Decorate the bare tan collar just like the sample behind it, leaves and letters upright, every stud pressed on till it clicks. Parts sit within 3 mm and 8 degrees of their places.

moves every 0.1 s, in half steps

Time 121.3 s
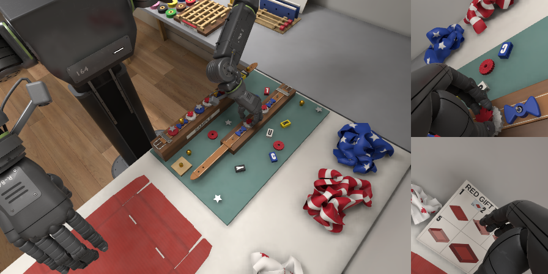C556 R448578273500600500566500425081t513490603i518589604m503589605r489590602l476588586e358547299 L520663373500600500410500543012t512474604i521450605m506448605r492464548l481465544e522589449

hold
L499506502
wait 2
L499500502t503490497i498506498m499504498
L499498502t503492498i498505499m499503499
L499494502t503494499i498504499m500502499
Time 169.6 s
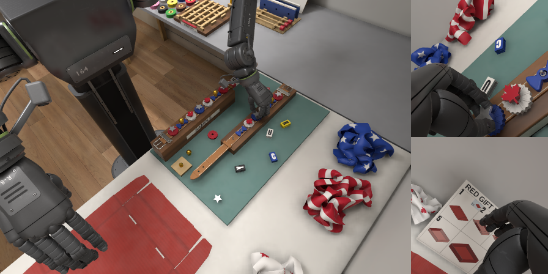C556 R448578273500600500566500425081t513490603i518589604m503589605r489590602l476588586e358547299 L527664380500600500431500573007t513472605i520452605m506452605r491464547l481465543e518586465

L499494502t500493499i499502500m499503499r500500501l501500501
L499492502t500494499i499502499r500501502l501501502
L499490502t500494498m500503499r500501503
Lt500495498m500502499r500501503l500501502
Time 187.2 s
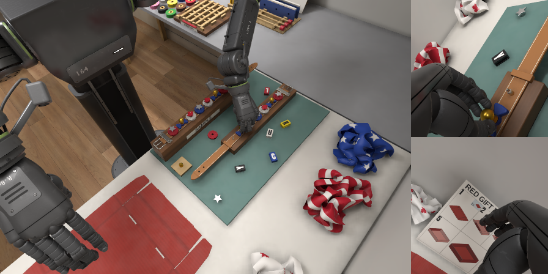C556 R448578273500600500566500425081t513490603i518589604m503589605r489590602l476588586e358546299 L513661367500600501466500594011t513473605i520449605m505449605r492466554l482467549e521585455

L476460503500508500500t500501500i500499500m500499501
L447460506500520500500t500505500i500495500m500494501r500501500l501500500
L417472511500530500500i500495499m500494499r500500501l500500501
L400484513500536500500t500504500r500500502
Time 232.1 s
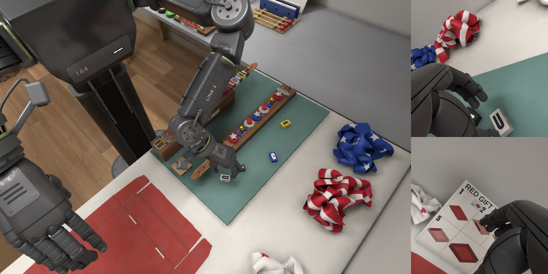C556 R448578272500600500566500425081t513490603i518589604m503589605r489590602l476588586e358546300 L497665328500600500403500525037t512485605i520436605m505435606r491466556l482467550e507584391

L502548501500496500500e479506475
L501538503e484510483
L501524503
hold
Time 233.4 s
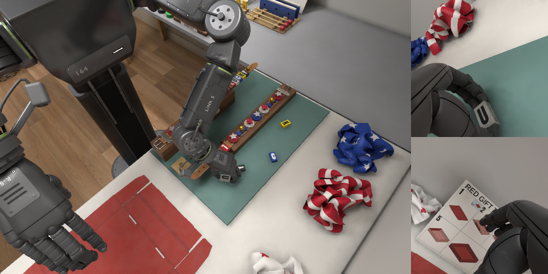C556 R448578272500600500566500425081t513490603i518589604m503589605r489590602l476588586e358546300 L498673328500600500403500523029t512482605i520440606m505440606r491466556l482467550e504586388

Lt500499500i500501500m500501500
Lt501494498i500502499m500502498r500500499
Lt501489497i499503499m500504498r500500497l500500498
Lt501486497i499506499m500506498l501500498
Lt501488497i499506499
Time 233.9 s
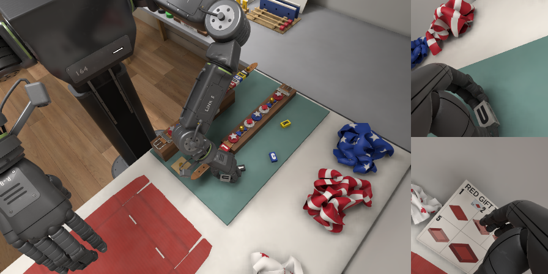C556 R448578272500600500566500425081t513490603i518589604m503589605r489590602l476588586e358546300 L498673328500600500403500523027t513480604i520440605m505441605r491466554l482467549e504586388

Lm500507498r500500498l501499498
Lr500500498
Lr500500498l500500498
hold
Lt500488498r500500498l500500498
L501488503
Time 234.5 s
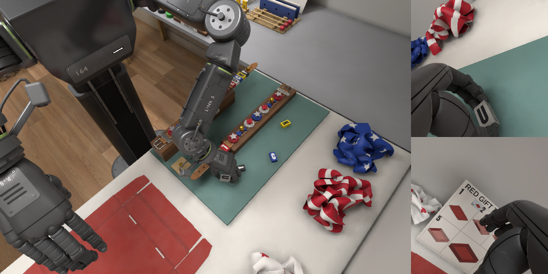C556 R448578272500600500566500425081t513490603i518589604m503589605r489590602l476588586e358546300 L498673328500600500403500523026t513480604i520440605m505441605r492466551l482467546e504586388

L499468502e504476502
Re504502500 L499438502r500499498l500499498e501444498
L497408501e500420500
L484402501500508500500e496408503
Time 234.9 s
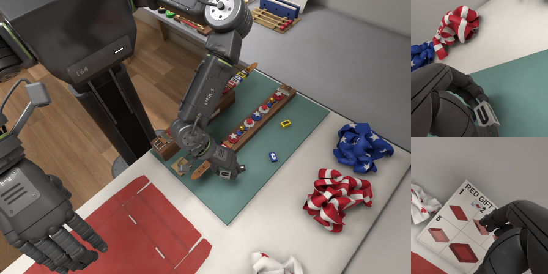C556 R448578272500600500566500425081t513490603i518589604m503589605r489590602l476588586e358546300 L497665328500600500403500523026t512480605i520441605m505441605r492465548l482466543e505578388

L461420497500522500500
L440450493500534500500r500499499
L428476491500542500500
L424492489502546501500
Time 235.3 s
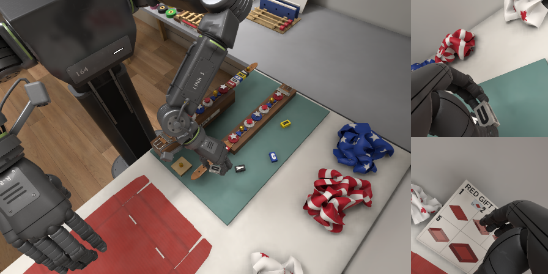C556 R448578272500600500566500425081t513490603i518589604m503589605r489590602l476588586e358546300 L489654326501600500408501538026t512480605i520441605m505441605r492465547l482465543e503569388

L422498488502546501500e481492481
L422500490500546500500e479494480
L422502490499546502500
L430518492499542502500e491528486
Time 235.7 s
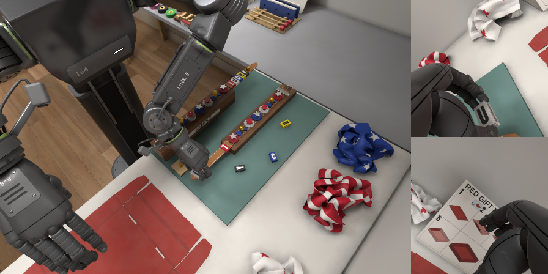C556 R448579272500600500566500425081t513490603i518589604m503589605r489590602l476588586e358546300 L476654324501600500422500562026t512480605i520441605m505441605r492465547l482465543e500567384

L446546494499532502500e496562486
L465568497500520500500e502576492
L484570501
L495554502
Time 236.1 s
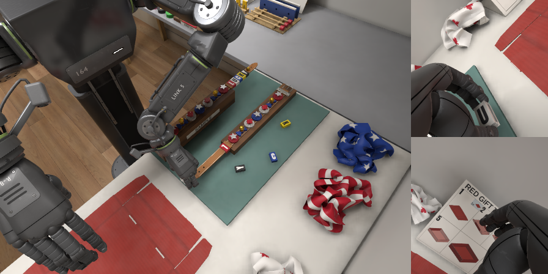C556 R448579272500600500566500425081t513490603i518589604m503589605r489590602l476588586e358546300 L469664323501600501432500573026t512480605i520441605m505441605r492465547l482465543e499578382

L498530504
hold
hold
hold
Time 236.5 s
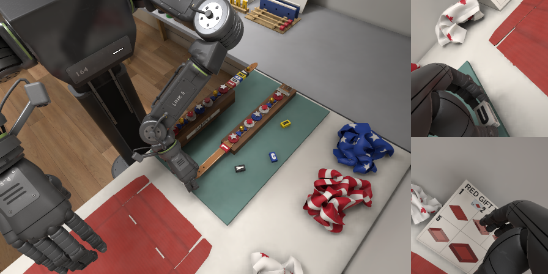C556 R448578272500600500566500425081t513490603i518589604m503589605r489590602l476588586e358546300 L468668323501600500432500573026t512480605i520441605m505441605r492465547l482465543e499581382

L501498503
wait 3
L501498503
hold
hold
L503498506
L509498509499498502500
L513498514
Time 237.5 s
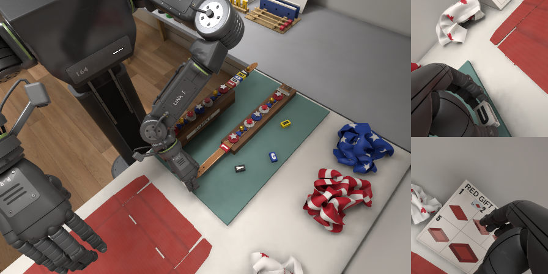C556 R448578272500600500566500425081t513490603i518589604m503589605r489590602l476588586e358546300 L469667323500600500432500573026t512480605i520441605m505441605r492465547l482465543e499581383

L516500517500498500500
L518500521e519506519
L524500524e529518531
L526498527
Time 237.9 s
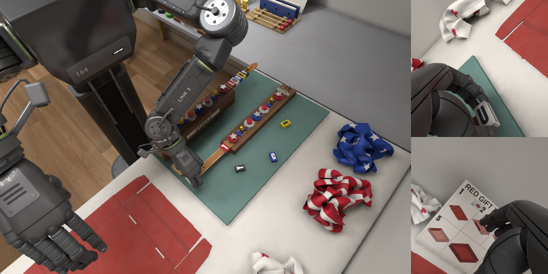C556 R448578272500600500566500425081t513490603i518589604m503589605r489590602l476588586e358546300 L472667326500600500431500572026t512480605i520441605m505441605r492465547l482465543e503582386

L528498528
L520500522
L511500513
hold
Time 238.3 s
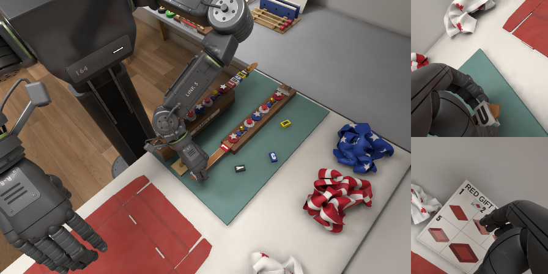C556 R448578273500600500566500425081t513490603i518589604m503589605r489590602l476588586e358546300 L476667330500600500431500572026t512480605i520441605m505441605r492465547l482465543e506583390

hold
hold
hold
L516498517t500490498i500505499m500505499r500499499
L532498533t500492498i500504499m500504499
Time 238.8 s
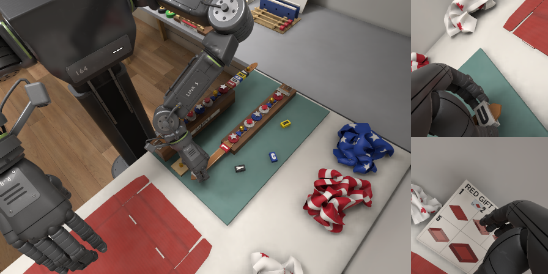C556 R448578272500600500566500425081t513490603i518589604m503589605r489590602l476588586e358546300 L476667330500600500431500572027t512480605i520441605m505441605r492464547l482465543e507583391

L550498551e536488548
L559498559t501493498i500503499r500500501e538484556
L562498562t501493499l500500501
L563498561t501494499m500504499r500501502e541498576
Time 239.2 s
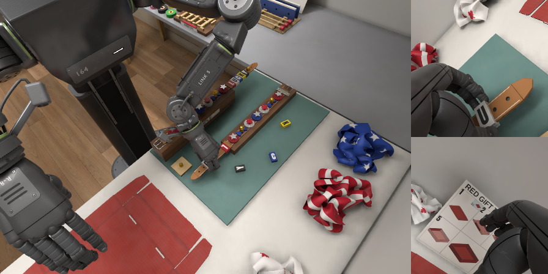C556 R448578272500600500566500425081t513490603i518589604m503589605r489590602l476588586e358546300 L485667339500600500431500572027t513481604i520441605m505441606r492464547l482465543e513580400

L553498553m500503499e538508577
L543498543i500502500l501500501e529512565
L532498533t500494499r500500501e518514548
L524498524e513510536
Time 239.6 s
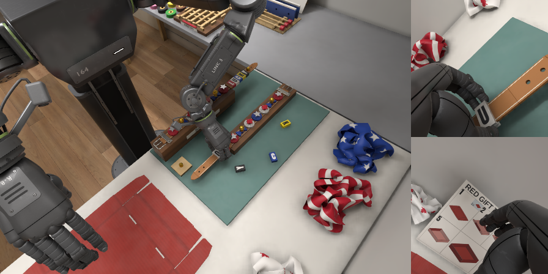C556 R448578273500600500566500425081t513490603i518589604m503589605r489590602l476588586e358546300 L493667347500600500431500572028t513481605i521440605m505441606r492465549l482465544e518582412

L514498516
Ll500501501
hold
hold
hold
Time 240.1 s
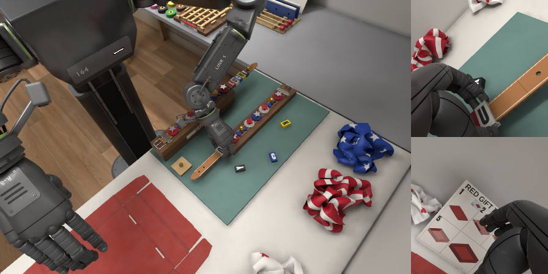C556 R448578273500600500566500425081t513490603i518589604m503589605r489590602l476588586e358546300 L495667349500600500431500572028t513481605i521440605m505441606r492465549l482466545e519582415

hold
L497500501
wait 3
Lt500496499m500502499
Lt500499500i500501500m500501500
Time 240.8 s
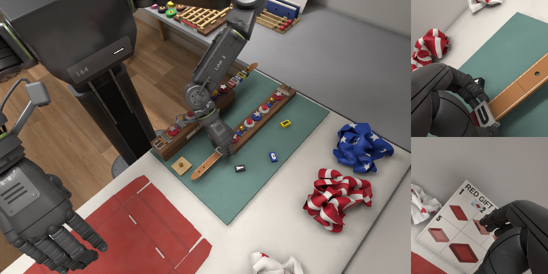C556 R448578273500600500566500425081t513490603i518589604m503589605r489590602l476588586e358546300 L495667348500600500431500572028t513481604i521440605m505441605r492465549l482466545e519583415

Lt500501500i500499500m500499500
Lt500501500i500498500
Lt500502500i500498500m500498500
Lt500503500i500497500m500497500
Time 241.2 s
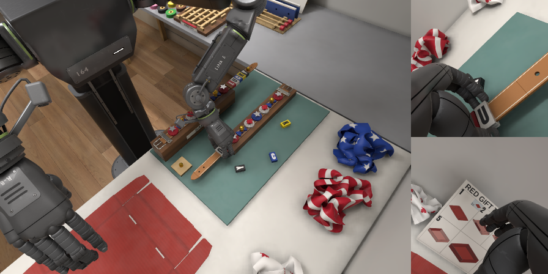C556 R448578273500600500566500425081t513490603i518589604m503589605r489590602l476588586e358546300 L495667348500600500431500572031t513483605i521438605m505439606r492465549l482466545e519583415

Lt500503500m500497500
Lt500502500r500500502l500500501
Lr500500503l500501503
Li499500500
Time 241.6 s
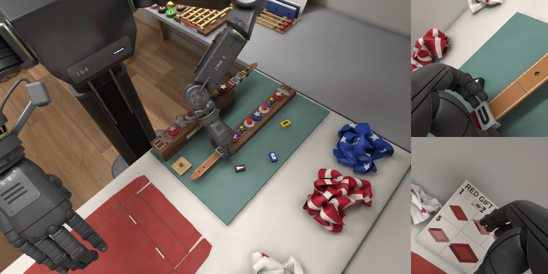C556 R448578273500600500566500425081t513490603i518589604m503589605r489590602l476588586e358546300 L495667348500600500431500572036t512485605i521436605m505436606r492465552l482467547e519583415

L499496502l500501503
L499476502r500500502
L504454502500496500500
L519442499500486500500l501500501
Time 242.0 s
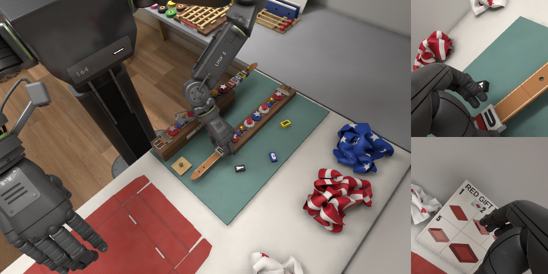C556 R448578272500600500566500425081t513490603i518589604m503589605r489590602l476588586e358546300 L495663348500600500430500571036t512485605i520436605m505436606r492465554l482468549e520581416

L539444496500474500500r500501501
L553462494500464500500e502476505
L563480493500456500500e499490497
L567494493500454500500r500501501e498500492
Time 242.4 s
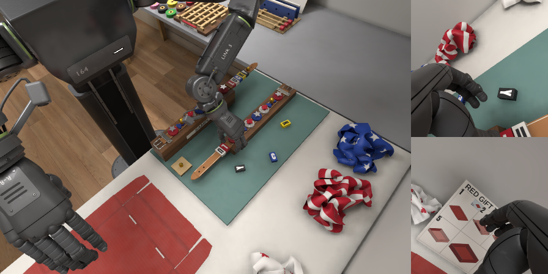C556 R448578273500600500566500425081t513490603i518589604m503589605r489590602l476588586e358546300 L504657347500600500416500555036t512485605i520436605m505436606r492466555l483468550e520577417

L567498493500452500500e496504486
L567498493498454499500
L567498493499454497500
L567500493501454498500e491498475
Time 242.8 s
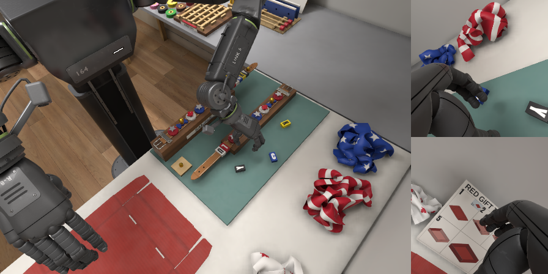C556 R448578273500600500566500425081t513490603i518589604m503589605r489590602l476588586e358546300 L516657346500600500405500530036t512485605i520436605m505436606r492466555l483468550e520577416

L567498493500452500500e489490469
L567498493500452500500e489492469
Re502500496 L567498493499454497500e486490466
L565502493499456497500e484492462
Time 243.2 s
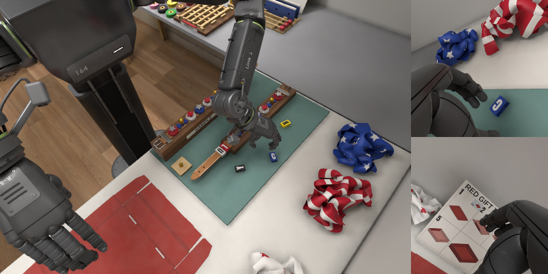C556 R448578273500600500566500425081t513490603i518589604m503589605r489590602l476588586e358545299 L528657345500600500400500503036t512485605i520436605m505436606r492466555l483468550e518576411

L560508493499458497500e484504462
L548518496500468500500e487518468
L530528498500480500500e490524477
L515526501500490500500
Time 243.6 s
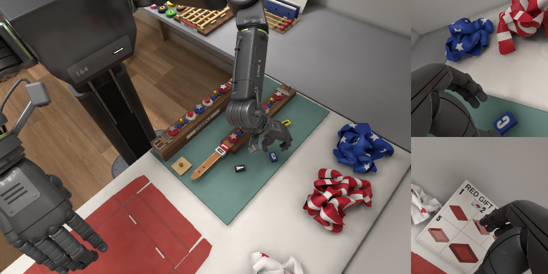C556 R448579272500600500566500425081t513490603i518589604m503589605r489590602l476588586e358546299 L536661344499600500401499485036t512485605i520436605m505436606r492466555l483468550e516577406

L505514503499496497500
hold
hold
L499498502
hold
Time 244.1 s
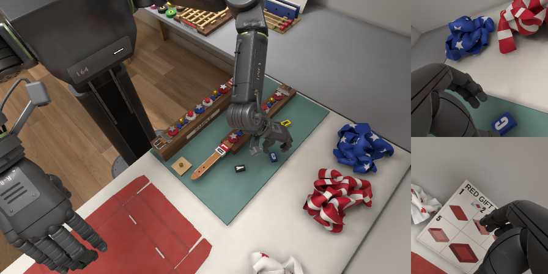C556 R448578273500600500566500425081t513490603i518589604m503589605r489590602l476588586e358547299 L536662344500600500401500484036t512485605i520436605m505436606r492466555l483468550e516579405

L499508502t500498500i500502500m500502500
L501524503t500494499i500503499m500503499r500500499
L500540504t500497500i500502500r499500500
L500550504t500498500i500501500
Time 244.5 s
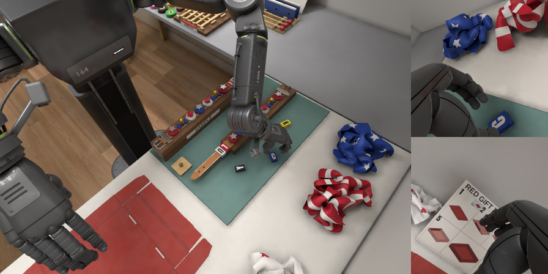C556 R448578273500600500566500425081t513490603i518589604m503589605r489590602l476588586e358547299 L536665344500600500401500484030t512482604i520439605m505439605r492466555l483468550e515581405

L498548504t500496500i500502500m500503500r500500499l500499499
L499540502t501500500i501500500m500500501r500500501l500499500
L499526502t500495499i500503500m500502500r500500499l500500499
Lt500501500i500501500r500500501l500500501
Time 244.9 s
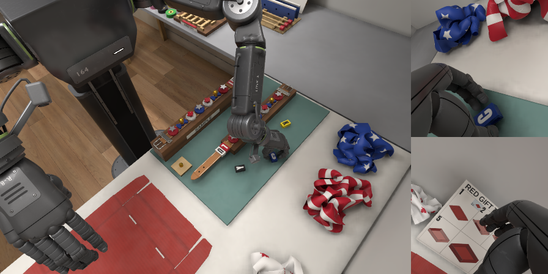C556 R448578272500600500566500425081t513490603i518589604m503589605r489590602l476588586e358547299 L536673344500600500401500484027t513480604i520440605m505440605r491466555l482467549e514586403

Lm500501500
hold
hold
Lt500496500i500504500m500505500
hold
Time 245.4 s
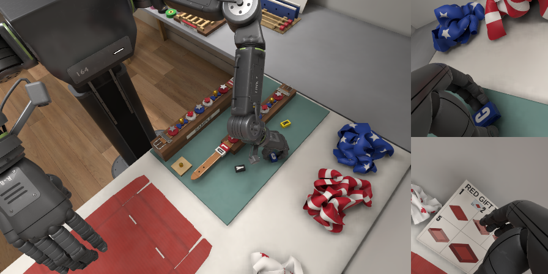C556 R448578272500600500566500425081t513490603i518589604m503589605r489590602l476588586e358547299 L536673344500600500401500484025t513480604i520442605m505442605r492466556l482467550e514586403

Lt500496500i500504500m500505500
Lt500496500i500505500m500505500
Lm500505500
Lt500496500i500505500m500506500
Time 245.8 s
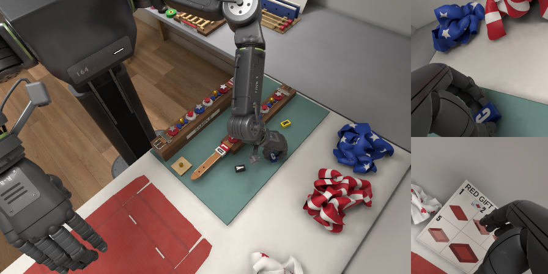C556 R448578272500600500566500425081t513490603i518589604m503589605r489590602l476588586e358547299 L536673344500600500401500484016t513476604i520446605m505447606r492466556l482467550e514586403

Lt500499500i500501500m500501499
Lt500494498i500502499m500502498r500500499l500500499
Lt501489496i499503498m499504497r500500497l500500498
Lt501487496i499505498m499506497l501500498
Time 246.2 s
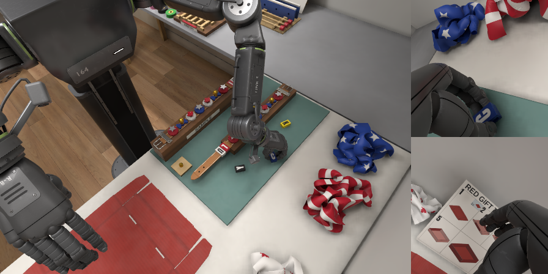C556 R448578272500600500566500425081t513490603i518589604m503589605r489590602l476588586e358547299 L536673344500600500401500484014t513475604i520448605m505448605r492466555l482467549e514586403

Ll501500498
Lm500506498r500500498l501500498
Lr500500498
L499494502r500500498l500500498
